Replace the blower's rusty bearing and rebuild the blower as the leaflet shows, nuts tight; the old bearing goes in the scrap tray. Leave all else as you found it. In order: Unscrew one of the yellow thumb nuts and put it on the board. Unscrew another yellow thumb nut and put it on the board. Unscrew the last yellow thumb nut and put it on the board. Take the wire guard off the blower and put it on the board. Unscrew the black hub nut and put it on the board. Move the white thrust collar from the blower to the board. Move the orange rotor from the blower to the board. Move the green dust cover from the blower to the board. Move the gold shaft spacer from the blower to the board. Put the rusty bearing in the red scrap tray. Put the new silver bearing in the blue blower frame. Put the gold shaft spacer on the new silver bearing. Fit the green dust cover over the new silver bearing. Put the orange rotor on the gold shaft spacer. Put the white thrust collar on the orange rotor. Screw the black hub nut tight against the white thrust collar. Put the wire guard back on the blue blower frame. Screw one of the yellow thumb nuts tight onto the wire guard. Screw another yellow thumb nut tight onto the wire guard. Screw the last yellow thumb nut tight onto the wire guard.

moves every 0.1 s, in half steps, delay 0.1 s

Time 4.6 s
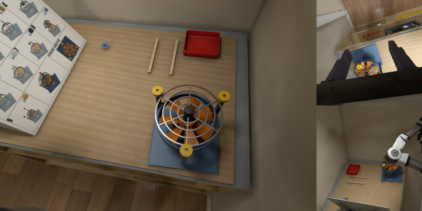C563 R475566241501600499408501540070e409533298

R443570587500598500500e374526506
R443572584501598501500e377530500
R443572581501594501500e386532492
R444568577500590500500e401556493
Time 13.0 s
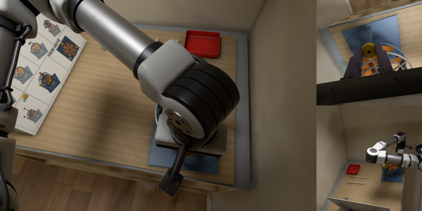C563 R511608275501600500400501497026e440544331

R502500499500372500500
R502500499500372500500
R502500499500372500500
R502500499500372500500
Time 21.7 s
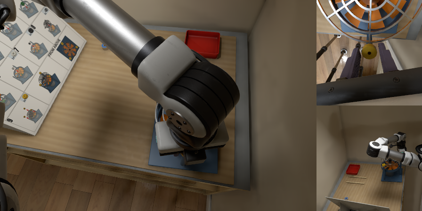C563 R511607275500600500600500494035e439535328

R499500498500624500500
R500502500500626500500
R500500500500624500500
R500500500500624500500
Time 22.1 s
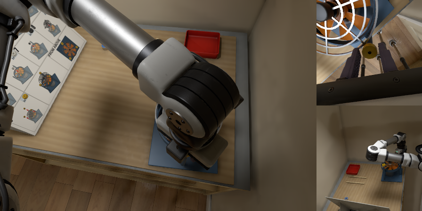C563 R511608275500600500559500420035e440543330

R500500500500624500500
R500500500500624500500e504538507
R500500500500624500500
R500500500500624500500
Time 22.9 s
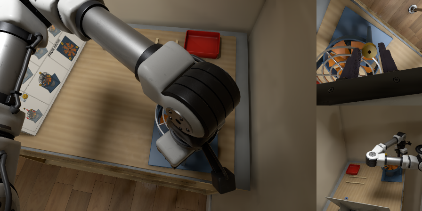C563 R511607275500600500411500455035e441555332

R500500500500624500500e505532503
R500500500500624500500
R500502500500624500500
R500500500500624500500
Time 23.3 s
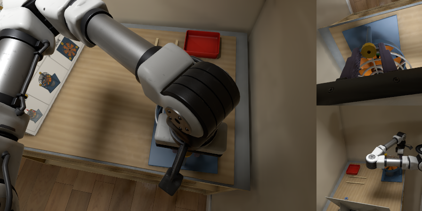C563 R511608275500600500408501539035e442560332

R499500498500624500500e498492501
R499500498500624500500e496486501
R500500500500626500500
R500500500500626500500
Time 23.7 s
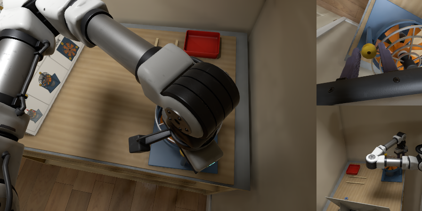C563 R511607274500600499471501596035e442560332

R500502500500616500465
R500502500500576500500
hold
hold
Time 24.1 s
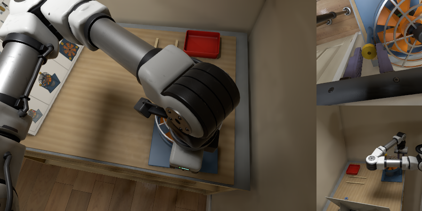C563 R511608274500600499526501596026e442563332

hold
hold
R500498500500452500500
R500498500500404500500
R500498500500378500500
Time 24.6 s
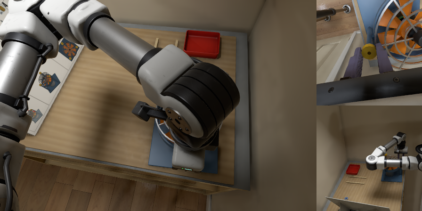C563 R511608274500600499495501600026e442561332

R500498500500376500500
R502500499500376500500e497478499
R503500501500376500500
R501500502500376500500
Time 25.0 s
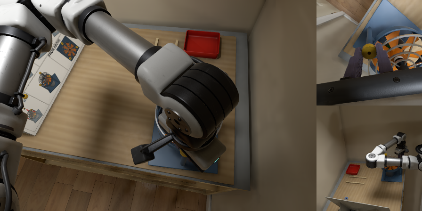C563 R511608274501600499421501561026e441556332

R501500502501374502500
R501500502501374502500e499476498
R501500502501376502500
R499500503501376502500
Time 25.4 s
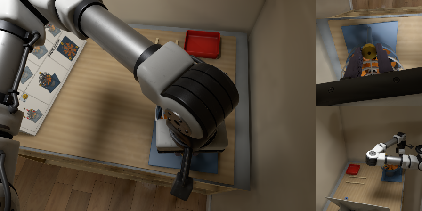C563 R511608274501600500402501478026e441551332

R499500503501376502500
R499500503500374500500
R498500501498374501500
R498500501498376501500
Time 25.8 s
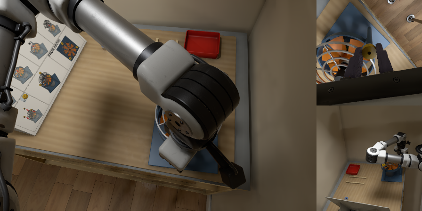C563 R511608274501600500464501407026e440544330

R498500501498376501500
R498500501499376503500
R498500501498376501500e497470491
R498500501498376501500
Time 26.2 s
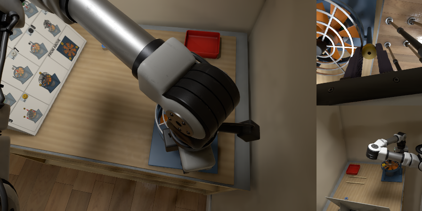C563 R511608275500600500548500412026e439536329

R498500501498376501500e496486495
R498500501500374500500e498500501
R498500501500374500500
R498500501500376500500e499508503
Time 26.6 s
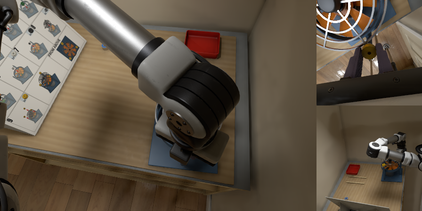C563 R511608275500600500595500470026e439534328

R497500499500384500515e499506503
R499500498500424500509
R499500498500468500500
hold
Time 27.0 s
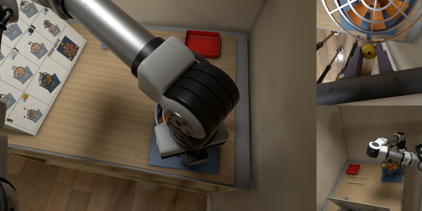C563 R511608275500600500597500525026e439534328

hold
hold
R500500500500510500500
R500500500500550500500
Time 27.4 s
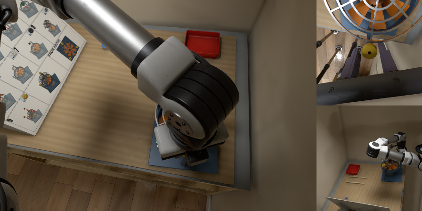C563 R511608274500600500597500523035e439534328

R500500500500594500500
R500500500500618500500e502542512
R500500500500624500500
R500500500500626500500
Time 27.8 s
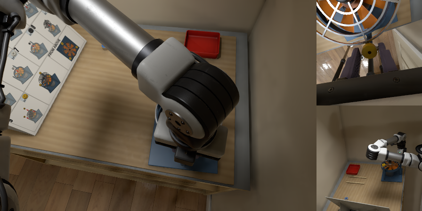C563 R510608274500600500587500452035e439541330

R502500499500626500500
R500502500500624500500
R501502502500624500500e504538507
R500500500500626500500
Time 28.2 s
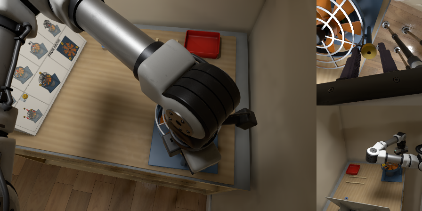C563 R511608275500600500519500402035e440548331

R500500500500626500500
R500500500500624500500
R500500500500624500500
R500500500500626500500e505530503
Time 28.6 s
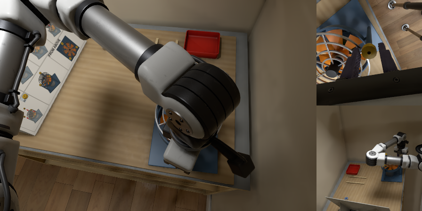C563 R511608274500600500437500423035e441553332

R500500500500626500500
R500500500500626500500
R500500500500624500500
R500500500500624500500
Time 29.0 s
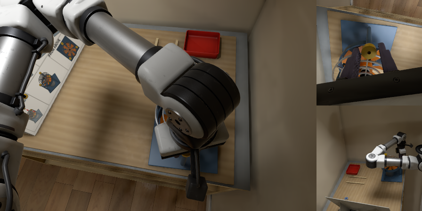C563 R511608275500600500400500500035e442559332

R501500502500624500500e505532503
R502500499500626500500e502498499
R500500500500626500500e499482498
R500500500500626500500
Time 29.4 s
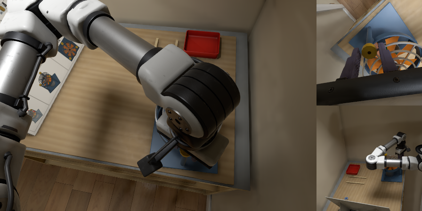C563 R511608275500600500436500577035e442559332

R500500500500624500500
R500502500500624500500
R500498500500618500465
R500498500500578500500
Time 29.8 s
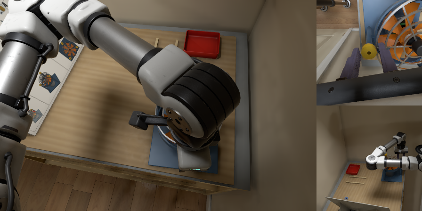C563 R511608275500600499516501599035e443563332

R500500500
hold
R500500500500500500500
hold
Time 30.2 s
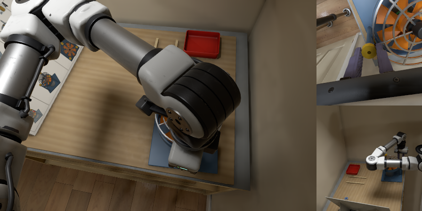C563 R511607274500600499530501596026e443563332

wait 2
R498500501500452500500
R498502501500402500500
R498502501500376500500e494482500
R498500501500374500500
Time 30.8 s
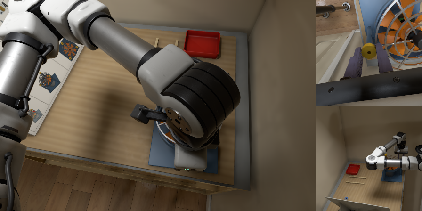C563 R511607274500600499477501597026e442561332

R498500501500374500500
R498500501500374500500
R500500500500374500500
R500502500500374500500
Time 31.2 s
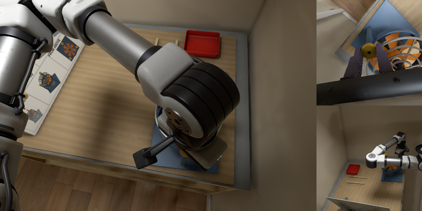C563 R511607275501600500416501554026e441555332

R500502500500374500500e496478499
R500502500498376501500
R500502500498376501500
R500502500500374500500
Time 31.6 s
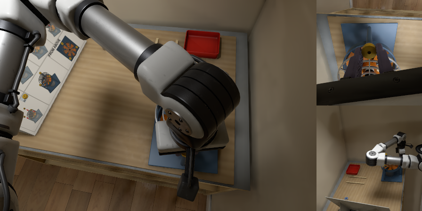C563 R511607275501600500405501470026e440550332

R500502500500374500500
R500502500500374500500
R500502500500374500500
R500502500500374500500
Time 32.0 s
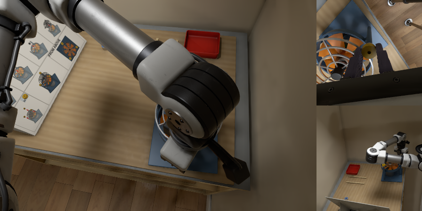C563 R511607275500600500473500404026e440543330

R500502500500376500500e497470492
R500502500500376500500
R500502500500374500500
R501502502500374500500
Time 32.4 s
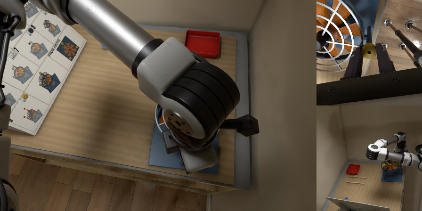C563 R511607274500600501556500417026e439536328

R500502500500376500500e500500500
R500502500500376500500
R500502500498374501500e499494498
R500502500500382500515e499506503
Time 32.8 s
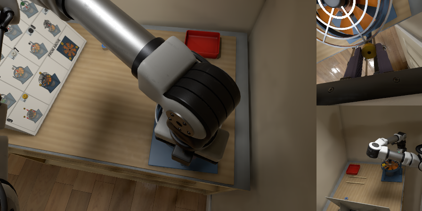C563 R511607274500600500600500490026e439533328

R500502500500424500509
R500502500500468500500
hold
R500502500
